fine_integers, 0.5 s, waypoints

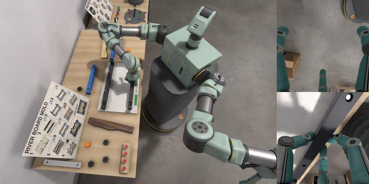R 324 -144 91, -1 -2 -100, -80 60 -1, 23, tips 0 -26 146, 13 9 144, -14 9 144. L 186 580 312, 0 0 -100, 0 -100 0, 142, tips 0 82 147, 71 -41 147, -71 -41 147. Base. Camera 564 320 1002, -22 -37 -90, -84 54 -1
32377,-14396,9061,13875,-27969,240,2312,0,-2646,14633,1318,875,14379,-1379,888,14390,18595,58034,31188,31397,2,-32,14210,0,8202,14656,7110,-4105,14652,-7109,-4105,14653,0,0,0

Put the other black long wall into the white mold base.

32310,-14440,7673,13871,-27957,241,798,0,-757,13786,1508,-203,14148,-1559,-171,14174,18588,58046,31184,31405,0,-16,14210,0,8202,14656,7110,-4105,14652,-7110,-4105,14652,0,0,1
